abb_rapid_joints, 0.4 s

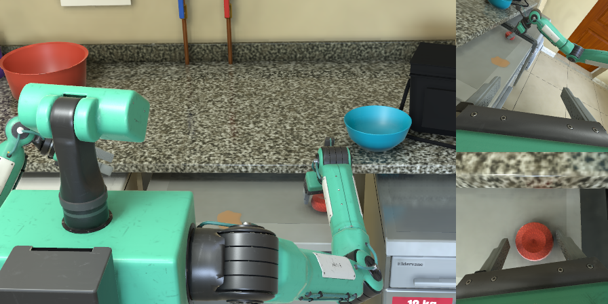R joints 46 31 -23 68 -139 72 -6, 807 -399 34, 53 10 -84, 21 -98 2, 84. L joints 42 28 -16 110 -88 86 -15, 567 109 273, 10 -89 -46, -94 -23 24, 110. Torso joints 630. Camera -921 -344 1119, 87 10 -48, 9 -100 -5
T_ROB_R: MoveAbsJ [45.9,31.0,-22.8,67.8,-138.8,72.2,-5.6], vmax, fine, tool0;
T_ROB_R: g_MoveTo 83.9;
T_ROB_L: MoveAbsJ [41.6,27.7,-16.1,110.2,-88.2,86.2,-14.8], vmax, fine, tool0;
T_ROB_L: g_MoveTo 110.0;
Set_torso [630.4];

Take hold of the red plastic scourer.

T_ROB_R: MoveAbsJ [45.9,30.9,-22.9,67.7,-138.8,72.2,-5.6], vmax, fine, tool0;
T_ROB_R: g_MoveTo 43.9;
